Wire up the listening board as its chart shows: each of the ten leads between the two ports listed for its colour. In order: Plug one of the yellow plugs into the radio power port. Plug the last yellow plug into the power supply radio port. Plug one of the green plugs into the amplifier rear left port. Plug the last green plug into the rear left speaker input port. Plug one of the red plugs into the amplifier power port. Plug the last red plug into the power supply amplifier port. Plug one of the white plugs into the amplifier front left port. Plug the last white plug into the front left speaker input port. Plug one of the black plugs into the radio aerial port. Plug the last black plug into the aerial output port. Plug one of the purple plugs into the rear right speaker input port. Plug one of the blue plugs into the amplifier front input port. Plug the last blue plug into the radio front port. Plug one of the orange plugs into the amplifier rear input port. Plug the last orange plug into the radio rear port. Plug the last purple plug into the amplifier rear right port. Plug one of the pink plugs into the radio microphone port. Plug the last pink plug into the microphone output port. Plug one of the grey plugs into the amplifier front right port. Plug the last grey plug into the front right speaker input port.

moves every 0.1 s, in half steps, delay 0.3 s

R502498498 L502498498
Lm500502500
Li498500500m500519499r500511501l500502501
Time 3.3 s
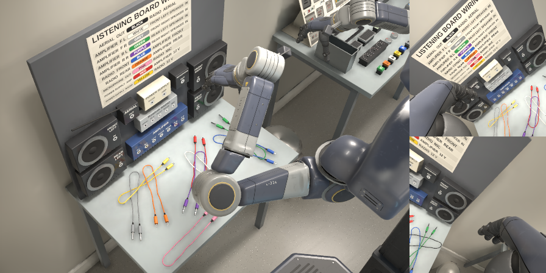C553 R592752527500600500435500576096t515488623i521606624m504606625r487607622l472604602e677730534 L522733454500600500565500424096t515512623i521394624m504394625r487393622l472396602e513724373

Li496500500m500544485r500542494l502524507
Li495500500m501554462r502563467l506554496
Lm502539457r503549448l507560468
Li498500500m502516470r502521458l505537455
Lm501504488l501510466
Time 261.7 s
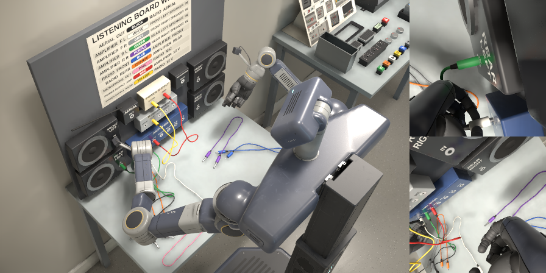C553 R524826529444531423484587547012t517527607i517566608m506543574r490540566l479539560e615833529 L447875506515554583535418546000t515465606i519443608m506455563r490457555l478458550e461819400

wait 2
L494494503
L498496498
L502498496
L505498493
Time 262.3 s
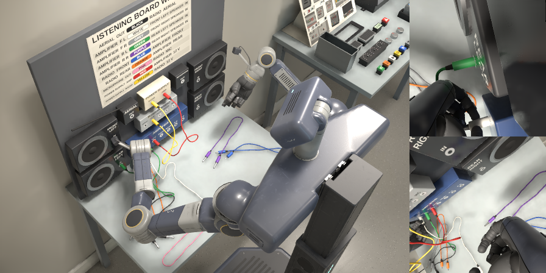C553 R524826529444531423484587547012t517527607i517566608m506543574r490540566l479539560e615833529 L446875507515554583535418546000t515464605i518443608m506455563r490457555l478458550e461819401

hold
L503498496
Lt504485492i503516490
Lt504484491i504517489
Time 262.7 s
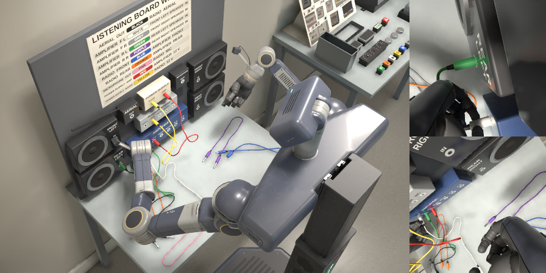C553 R524826530444531423484587546012t517527607i517566608m506543574r490540566l479539560e615833529 L447875506515553583535418546000t516465606i518443608m506455563r490457555l478458550e461820400

R500494496498500500500 Lt503487493i503513492
R492466487492506501500 Lt501495498i501505498
R487436475484510500500 Lt500501500i500499500
R482418468480512500500 Lt500502500i500498500
R480412468478514501500e475464529 L503498496t500503499i500497499
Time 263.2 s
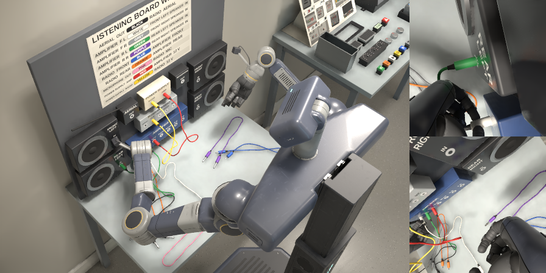C553 R523823529442528423485588544012t517527607i517566608m506543574r490540566l479539560e614832529 L447875506515553583535418546001t517465606i518443609m506455563r490457555l478458550e461820400

R480412468476516501500e475462527 L506496485t499504499i499496499
R480412468476516501500e473462525 L511492473500502500500t500507500i499491499m500501505r500502504l501502502
R480416468478514503500e471462524 L514488462502508502500t501504501i499494500m500502507r500501503l501502505e497496462
R483426472480512502500 L517488458503518506500m500501507r500502507
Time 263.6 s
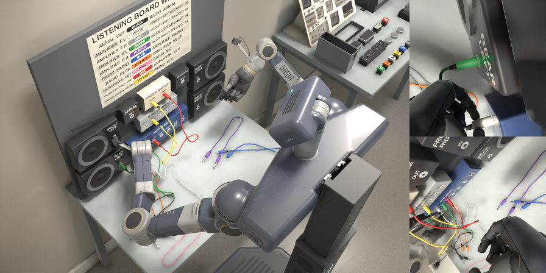C553 R519807523435518426489594533012t517527607i517566608m506543574r490540566l479539560e610827534 L447875505515553583535418546005t517468606i518440608m506455563r490457555l478458550e461820400

R490454481488506501500 L518490462503526510500m500500506r500501504l500501506
L518492468503532510500
L520494469503536510500r500500502l500500503
L520494469505536511500m500500501r500500502l501500502e504494463
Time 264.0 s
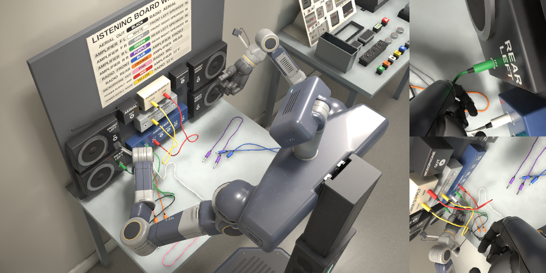C553 R514790517428507431491598519012t517527607i517566608m506543574r490540566l479539560e605819539 L451873498521553582542419541013t517473607i517434608m506457571r490459561l479460555e461820391

L521496471505536511500r500500502
L521496471503536512500r500500502
L523496471503536512500i500500499r500500502
L523496471505536509500
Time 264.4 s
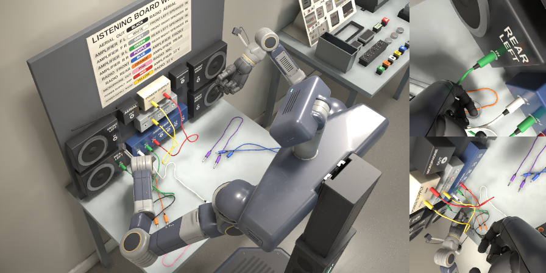C553 R514789517428506431490598519012t517527607i517566608m506543574r490540566l479539560e604818539 L455872491538553576557422526013t518473607i517434608m506457574r490460564l479461559e462819382

L523498473505536509500e503494475
L523498473503534512500
L523496473503536512500i500500501
L525498473505536511500
